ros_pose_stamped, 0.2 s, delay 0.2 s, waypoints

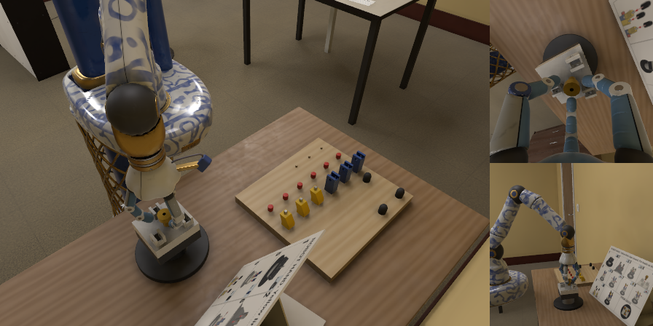R 440 -163 139, -2 1 -100, 55 -84 -2, 40, tips 0 -28 146, 24 14 146, -24 14 146. Base. Camera 873 -322 704, -54 45 -71, 66 75 -2
pose: {position: {x: 0.4404, y: -0.1634, z: 0.1385}, orientation: {x: -0.958, y: -0.287, z: 0.009, w: 0.008}}
gripper: {position: 0.0398}
thumb: {thumb_x: 0.0000, thumb_y: -0.0281, thumb_z: 0.1465}
index: {index_x: 0.0243, index_y: 0.0137, index_z: 0.1464}
middle: {middle_x: -0.0239, middle_y: 0.0141, middle_z: 0.1463}
base: {forward: 0.0000, left: 0.0000, turn_left: 0.000}

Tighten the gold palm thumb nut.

pose: {position: {x: 0.4401, y: -0.1635, z: 0.1391}, orientation: {x: -0.853, y: -0.522, z: 0.007, w: 0.011}}
gripper: {position: 0.0401}
thumb: {thumb_x: 0.0000, thumb_y: -0.0284, thumb_z: 0.1468}
index: {index_x: 0.0239, index_y: 0.0141, index_z: 0.1461}
middle: {middle_x: -0.0247, middle_y: 0.0135, middle_z: 0.1465}
base: {forward: 0.0003, left: 0.0001, turn_left: 0.000}
